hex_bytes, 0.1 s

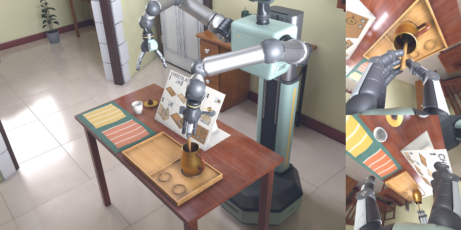R -178 804 1789, 2 98 -18, 99 0 12, 126, tips 0 -75 145, 23 74 147, 0 74 147, -23 74 147. L 1 895 1267, -17 98 11, -12 9 -99, 8, tips 0 13 145, 23 -7 146, 0 -13 147, -23 -6 146. Base. Camera 1883, -4 53 84, 100 8 0

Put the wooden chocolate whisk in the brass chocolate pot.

800800800800800800000800800800800800800800800800800800800800800800800800800FFF800800800800800800800800800800800800800800800
